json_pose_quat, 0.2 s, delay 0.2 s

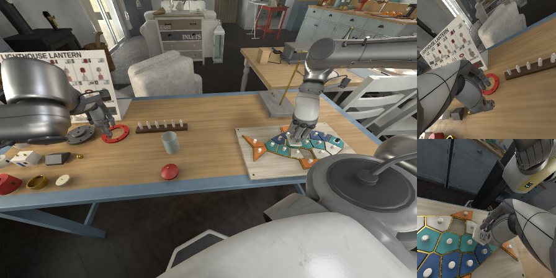R 296 -471 71, 0 -5 -100, -66 75 -4, 0, tips 17 41 134, 26 61 136, 7 52 135, -11 47 60. L 584 118 109, 0 0 -100, -100 0 0, 35, tips 14 -25 134, 25 -76 135, 7 -76 135, -11 -43 71. Base. Head -26 48. Camera 125 -36 438, 60 -29 -74, -44 -90 0
{"right": {"position": [0.296, -0.471, 0.071], "rotation": [0.009, 0.353, -0.935, 0.025], "gripper": 0.000, "thumb": [0.017, 0.041, 0.134], "index": [0.026, 0.061, 0.136], "middle": [0.007, 0.052, 0.135], "ring": [-0.011, 0.047, 0.060]}, "left": {"position": [0.584, 0.118, 0.109], "rotation": [0.001, -0.707, 0.707, -0.001], "gripper": 0.035, "thumb": [0.014, -0.025, 0.134], "index": [0.025, -0.076, 0.135], "middle": [0.007, -0.076, 0.135], "ring": [-0.011, -0.043, 0.071]}, "base": [0.000, 0.000, 0.000], "head": [-0.452, 0.836]}

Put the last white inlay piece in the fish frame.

{"right": {"position": [0.250, -0.508, 0.063], "rotation": [0.023, 0.444, -0.895, 0.028], "thumb": [0.015, 0.054, 0.130], "index": [0.023, 0.049, 0.132], "middle": [0.007, 0.052, 0.134]}, "left": {"position": [0.584, 0.119, 0.109], "gripper": 0.036, "index": [0.026, -0.077, 0.136], "middle": [0.007, -0.075, 0.135], "ring": [-0.011, -0.044, 0.071]}}
